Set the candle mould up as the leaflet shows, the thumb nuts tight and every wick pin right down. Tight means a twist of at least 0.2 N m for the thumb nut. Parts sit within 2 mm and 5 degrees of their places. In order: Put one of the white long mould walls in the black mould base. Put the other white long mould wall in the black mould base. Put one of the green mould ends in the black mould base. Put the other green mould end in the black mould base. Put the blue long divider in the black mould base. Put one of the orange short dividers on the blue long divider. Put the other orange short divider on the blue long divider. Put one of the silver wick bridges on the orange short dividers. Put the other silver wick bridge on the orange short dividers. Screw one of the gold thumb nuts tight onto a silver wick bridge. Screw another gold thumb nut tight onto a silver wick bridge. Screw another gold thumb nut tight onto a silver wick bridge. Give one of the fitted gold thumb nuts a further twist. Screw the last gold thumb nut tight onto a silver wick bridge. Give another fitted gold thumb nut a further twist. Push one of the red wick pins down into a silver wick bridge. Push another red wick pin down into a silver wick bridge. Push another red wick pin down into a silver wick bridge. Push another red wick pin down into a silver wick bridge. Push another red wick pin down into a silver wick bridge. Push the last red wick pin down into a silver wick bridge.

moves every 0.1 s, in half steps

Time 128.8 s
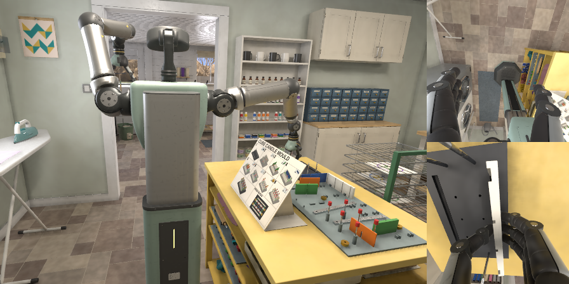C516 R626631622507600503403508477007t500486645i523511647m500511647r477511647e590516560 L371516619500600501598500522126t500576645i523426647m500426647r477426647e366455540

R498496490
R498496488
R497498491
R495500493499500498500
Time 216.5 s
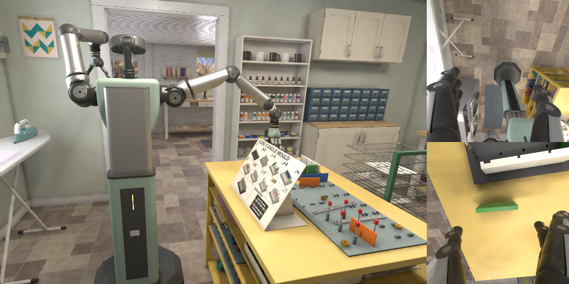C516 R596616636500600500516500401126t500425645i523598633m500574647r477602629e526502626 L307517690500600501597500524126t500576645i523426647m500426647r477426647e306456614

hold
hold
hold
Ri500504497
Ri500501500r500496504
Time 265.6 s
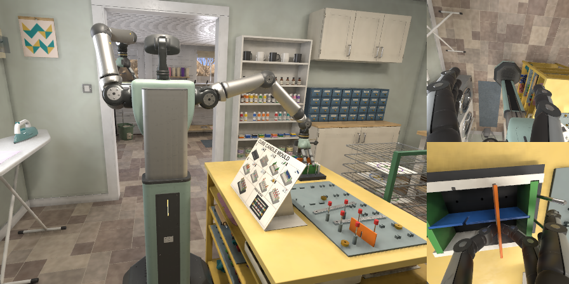C516 R639628618499600491522491403000t500491644i523589640m500508646r477582644e574508616 L355517680500600501597500523126t500576645i523426647m500426647r477426647e353456604

R497500499
R497502497
R497504497
R499504498
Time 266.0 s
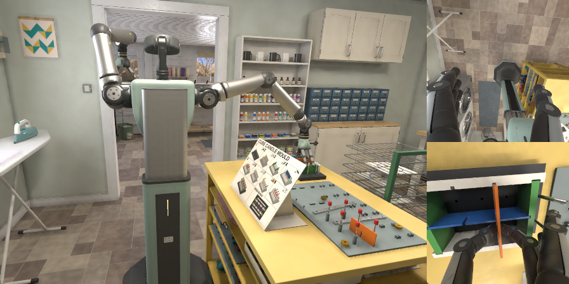C516 R638629618499600491522491403000t500491644i523589640m500508646r477582644e574509616 L354517680500600501597500523126t500576645i523426647m500426647r477426647e353456604

R499504498
hold
R499500496
hold
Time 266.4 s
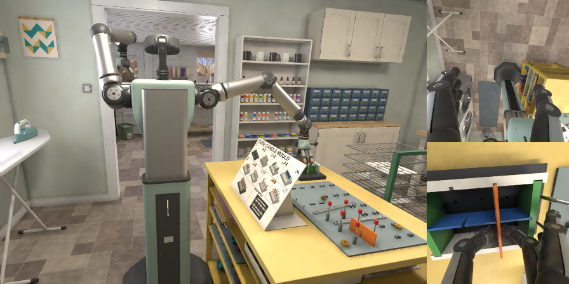C516 R639630618499600491522491403000t500491644i523589640m500508646r477582644e574509616 L355517680500600501597500523126t500576645i523426647m500426647r477426647e353456604

hold
hold
R497502499
R497506499
R499508498
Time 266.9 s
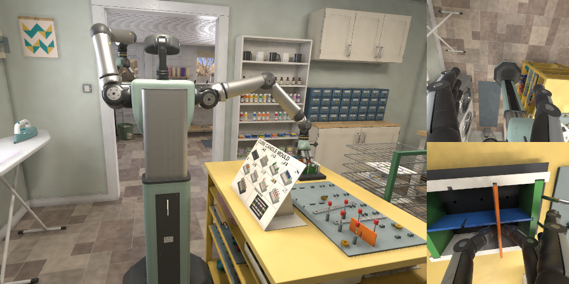C516 R638631618499600491522491403000t500491644i523589640m500508646r477582644e575510616 L354517680500600501597500523126t500576645i523426647m500426647r477426647e353456604

R499506498
hold
hold
hold
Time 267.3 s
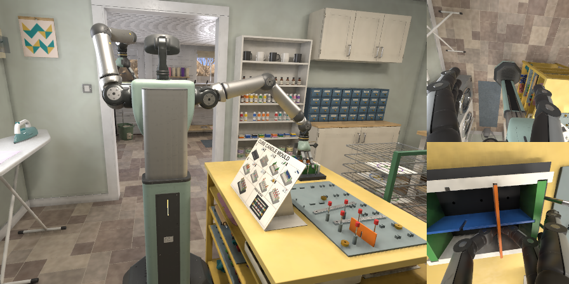C516 R639632618499600491522491403000t500491644i523589640m500508646r477582644e575511616 L355517680500600501597500523126t500576645i523426647m500426647r477426647e353456604

Rt500505498m500492497
Rt500500499m500499500
Rt500499500m500501500
hold
Rt500499500m500501499
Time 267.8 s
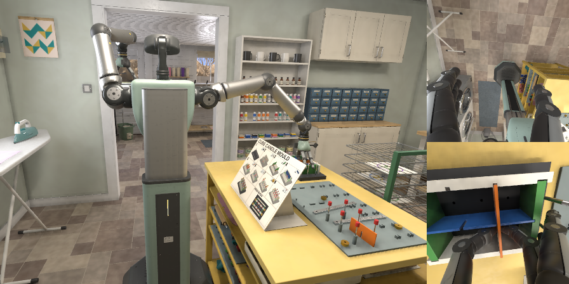C516 R639632619499600491522491403002t500490644i523589640m500510647r477582644e575511616 L355517680500600501597500523126t500576645i523426647m500426647r477426647e353456604

Rt500499500
Rt500495500i500501499m500505500r500501499
Rt500493500i500507495m500506500r500511493
Ri500509493r500512492
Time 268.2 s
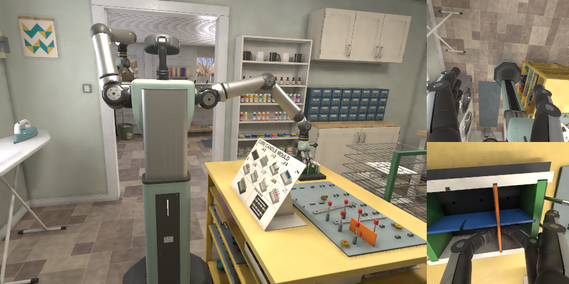C516 R639632618499600491522491403009t500487644i523588640m500513646r477584643e575511616 L354517680500600501597500523126t500576645i523426647m500426647r477426647e353456604

Ri500508494r500513491
Rr500512491
Ri500510492r500509493
Rr500507495
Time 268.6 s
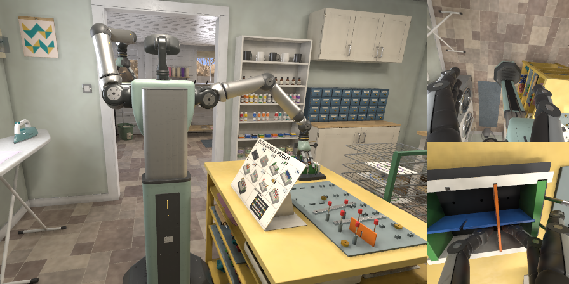C516 R639632619499600491522491403016t500483644i523594636m500516646r477599632e575511616 L354517680500600501597500523126t500576645i523426647m500426647r477426647e353456604

hold
Ri500504496
Ri500502498
Ri500502498
Ri500504496
Ri500504496
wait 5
R499494496
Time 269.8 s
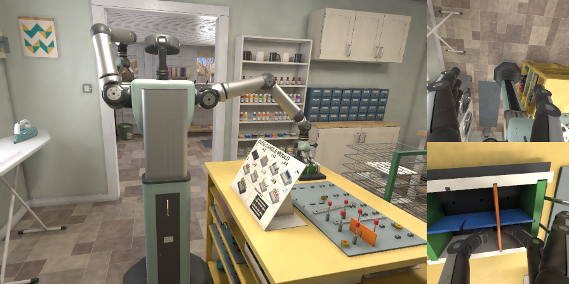C516 R639632618499600491522491403016t500482644i523600631m500516646r477602629e575511616 L354517680500600501597500523126t500576645i523426647m500426647r477426647e353456604

R499480496
R499462498
R497448499
R497440497
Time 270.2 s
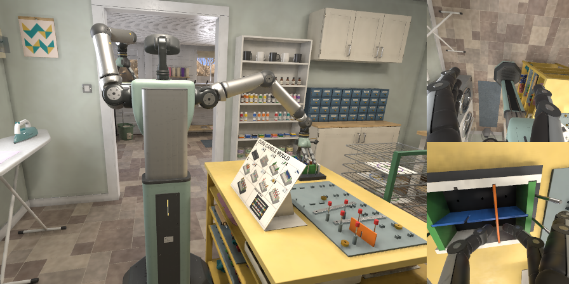C516 R639625618499600490522491403016t500482644i523600631m500516646r477602629e573506616 L355517680500600501597500523126t500576645i523426647m500426647r477426647e353456604

R497438499
R499438498501500502500
R499452498
R499468496
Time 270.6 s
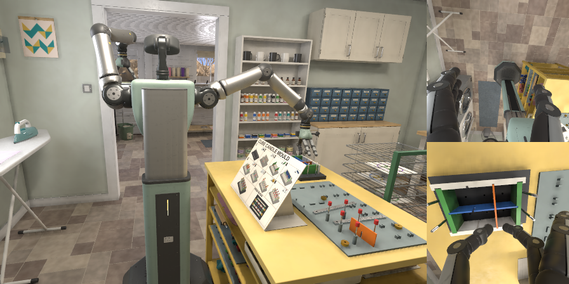C516 R639613618499600491522491403016t500482644i523600631m500516646r477602629e570498615 L354517680500600501597500523126t500576645i523426647m500426647r477426647e353456604

R497484497
hold
hold
hold
R499498498 B498500500
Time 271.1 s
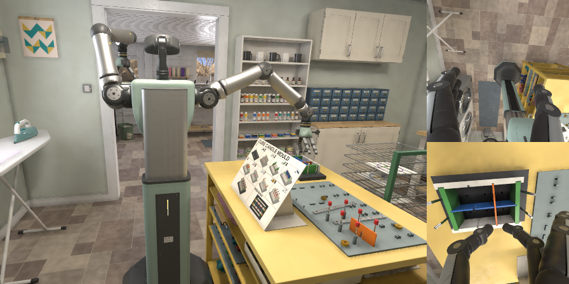C516 R638611618498600491522491403016t500482644i523600631m500516646r477602629e570496615 L355517680500600501597500523126t500576645i523426647m500426647r477426647e353456604

B494500500
B487500500
B479500500
B471500500
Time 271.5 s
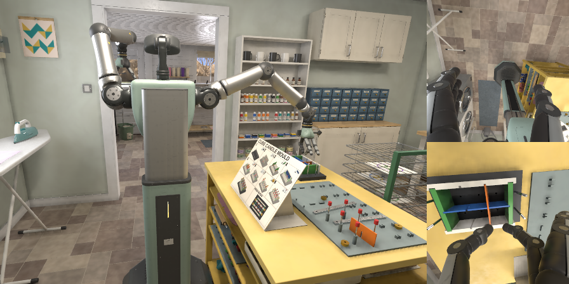C516 R640611612498600490522491403016t500482644i523600631m500516646r477602629e571496610 L356517674500600500597500523126t500576645i523426647m500426647r477426647e354456598

B465500499
B460500499
B454501500
B448501500
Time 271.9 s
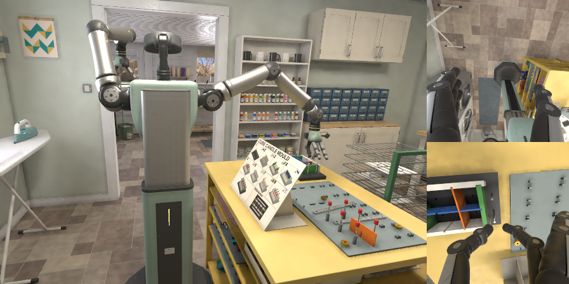C516 R644611594498600491522491403016t500482644i523600631m500516646r477602629e575497593 L361517657500600501597500522126t500576645i523426647m500426647r477426647e357456582

B442500500
B437499501
B434500499
B432501499
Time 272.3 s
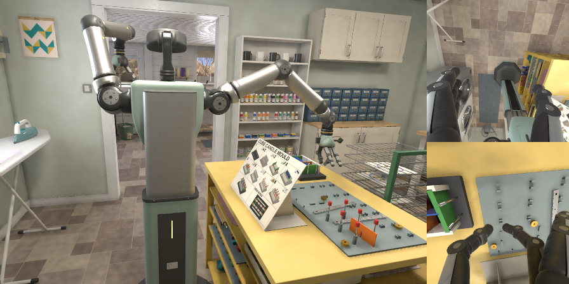C516 R651611566498600491522491403016t500482644i523600631m500516646r477602629e580494567 L367516629500600501597500522126t500576645i523426647m500426647r477426647e361455553

B429501499
R500504506500500500500 B430501499
B429501499
R499502503 B427500499
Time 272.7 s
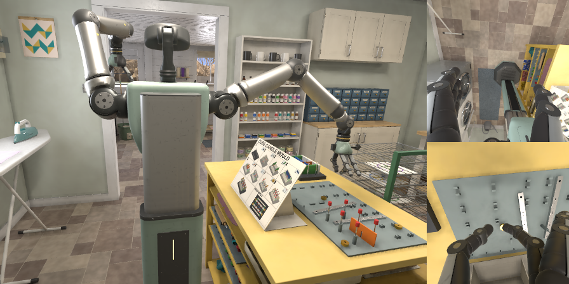C516 R657612537498600491522491403016t500482644i523600631m500516646r477602629e587495536 L374517600500600500598500522126t500576645i523426647m500426647r477426647e368456524

B429500499
B430500499
B430501499
B430500501
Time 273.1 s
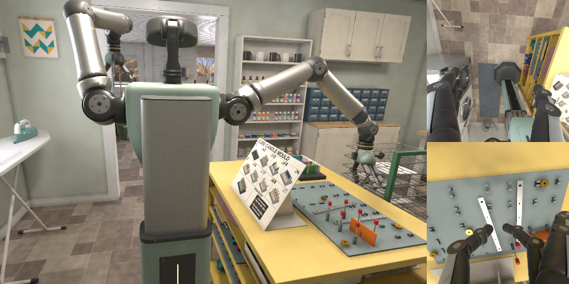C516 R666612505498600491521492403016t500482644i523600631m500516646r477602629e593493506 L383515568500600501598500522126t500576645i523426647m500426647r477426647e374456495

B436500500
B442501499
B446501499
B451501500
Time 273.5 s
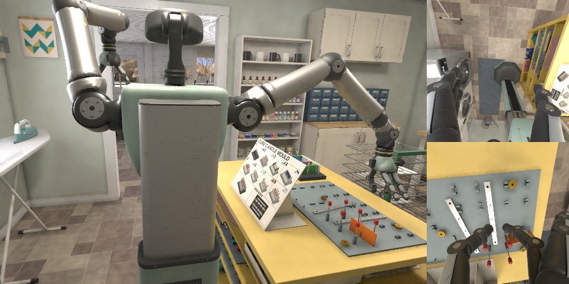C516 R669610482499600491522491403016t500482644i523600631m500516646r477602629e598492481 L385517546501600501598499522126t500576645i523426647m500426647r477426647e380457471

B456501500
B463500499
B469500499
B476500500
